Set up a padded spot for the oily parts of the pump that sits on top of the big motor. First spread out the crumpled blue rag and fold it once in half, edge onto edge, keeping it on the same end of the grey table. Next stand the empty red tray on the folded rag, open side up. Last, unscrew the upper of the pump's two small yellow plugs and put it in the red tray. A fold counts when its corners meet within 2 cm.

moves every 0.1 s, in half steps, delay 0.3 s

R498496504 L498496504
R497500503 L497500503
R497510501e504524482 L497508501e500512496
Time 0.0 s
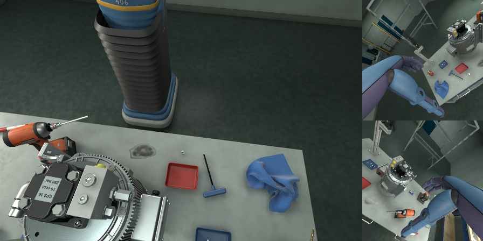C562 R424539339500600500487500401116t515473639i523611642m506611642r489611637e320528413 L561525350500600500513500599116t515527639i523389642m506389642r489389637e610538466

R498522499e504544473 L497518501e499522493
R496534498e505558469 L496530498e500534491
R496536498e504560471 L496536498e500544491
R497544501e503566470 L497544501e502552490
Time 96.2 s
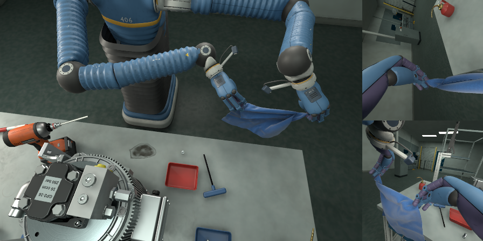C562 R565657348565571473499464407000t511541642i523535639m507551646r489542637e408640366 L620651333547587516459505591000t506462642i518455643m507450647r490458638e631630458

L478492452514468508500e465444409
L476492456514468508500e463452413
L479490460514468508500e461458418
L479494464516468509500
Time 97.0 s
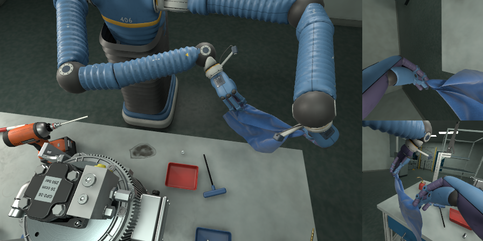C562 R565657348565571473499464407000t511541642i523535639m507551646r489542637e408640366 L610650315517583552423479560000t506462642i518455643m507450647r490458638e618608421

L474496470516470509500e440446430
L476492471514470508500e433440430
L477494474514470508500e430448433
L478494477512472508500e433462436
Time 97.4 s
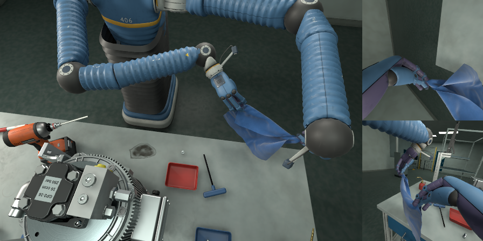C562 R565657348565571473499464407000t511541642i523535639m507551646r489542637e408640366 L604650308497577563413467537000t506462642i518455643m507450647r490458638e608603406

L484494482508478506500e445478448
L488494488505484504500e457486460
Le473496472
hold
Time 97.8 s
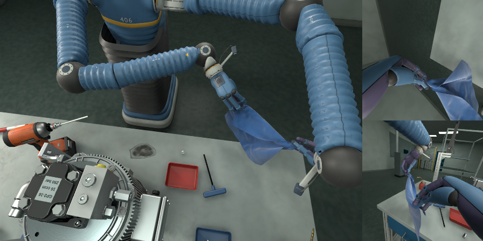C562 R565657348565571473499464407000t511541642i523535639m507551646r489542637e408640366 L599649303478569569410458513000t506462642i518455643m507450647r490458638e595591394

L498496504
hold
hold
hold
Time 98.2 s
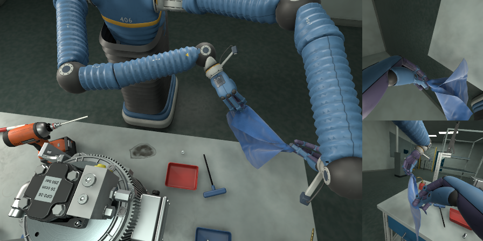C562 R565657348565571473500464407000t511541642i523535639m507551646r489542637e408640366 L597649301471567568410456505000t506462642i518455643m507450647r490458638e590587391

hold
hold
hold
hold
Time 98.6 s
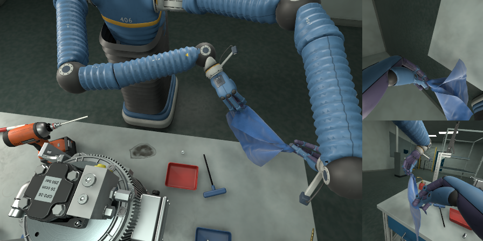C562 R565657348565571473499464407000t511541642i523535639m507551646r489542637e408640366 L597649301472567568410456506000t506462642i518455643m507450647r490458638e590587391

hold
hold
hold
hold
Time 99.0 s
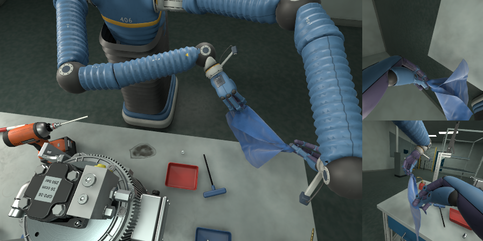C562 R565657348565571473499464407000t511541642i523535639m507551646r489542637e408640366 L597649301472567568410456506000t506462642i518455643m507450647r490458638e590587391

hold
L507494514495504497500
L516494527488508492500e537514535
R498498504 L528492544479514488500e563518564
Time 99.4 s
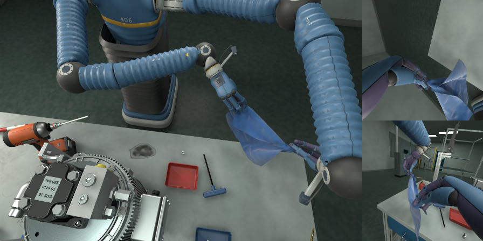C562 R565657348565571473499464407000t511541642i523535639m507551646r489542637e408640366 L597649301472567568410456506000t506462642i518455643m507450647r490458638e590587391

R498500504 L535492553475518486500e572522582
L536492556473520487500e575530592
R497498501 L534496555471520487500e575552592
R497500501 L532500559472520485500e572570593
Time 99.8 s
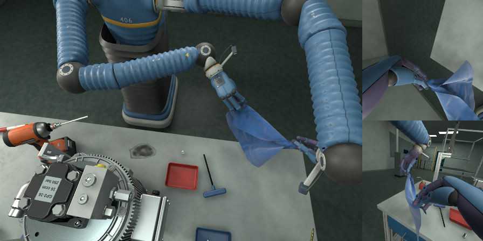C562 R565657348565571473500464407000t511541642i523535639m507551646r489542637e408640366 L601649305479574564409462515000t506462642i518455643m507450647r490458638e599588400

R497502501 L530502560472520485500e567582594
R499508502 L528504564472520485500e560590596
R499516502 L526506569472520485500e553594601
R498522504 L522512572472522485500
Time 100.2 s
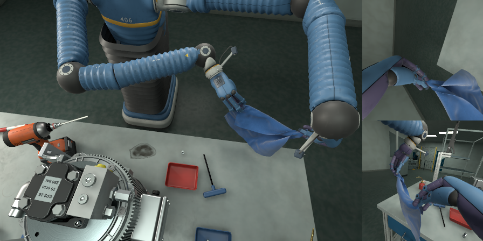C562 R565657348565571473499464407000t511541642i523535639m507551646r489542637e408641366 L610650316496587549409477535000t506462642i518455643m507450647r490458638e615598421

R497520503 L518516570474522486500
R497522501 L515524564474520486500
R497530501e505522504 L510532555477516487500
R497552501e506530505 L506548540485510493500
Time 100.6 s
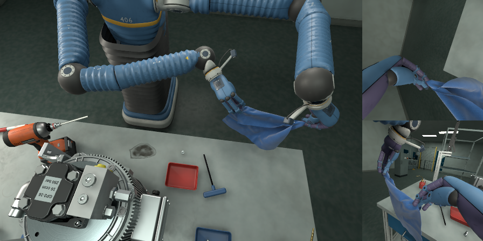C562 R565661348565571473500464407000t511541642i523535639m507551646r489542637e407643366 L616652327511595531414494550000t506462642i518455643m507450647r490458638e627618443

R498576499e505544509 L503564523495504497500e503530541
R497586492e505566513 L500576504
R495578482e502588521 L498572486499500502500
R495562469e501576518 L494560464498504508500
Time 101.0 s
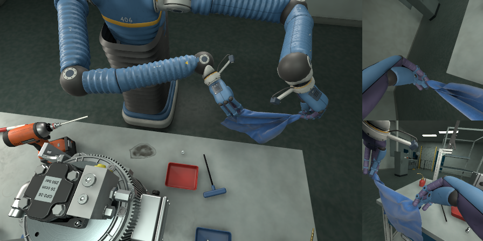C562 R565669348565571473500464407000t511541642i523535639m507551646r489542637e407647367 L620660339524597510422513561000t506462642i518455643m507450647r490458638e631636462

R494540455e499540511 L494540447496510514500
R492522446e498512504 L497528435493510515500
R492514441e499504502 L495522429493510515500
R493512439e502502501 L493520429493510515500
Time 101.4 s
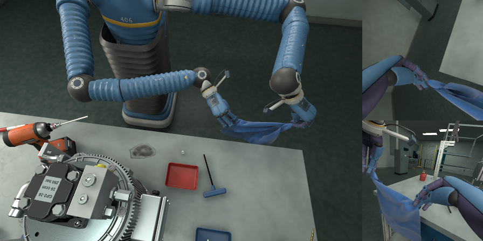C562 R564686344565571473500464407000t511541642i523535639m507551646r489542637e406662370 L619676336522597509423511562000t506462642i518455643m507450647r490458638e631636463

R493512439e504504502 L494518427493510515500
R493512439e505504503 L496518428494510513500
R492512441e507502503 L495516429494510513500
R492512446e510502502 L493518433494508513500e486478445
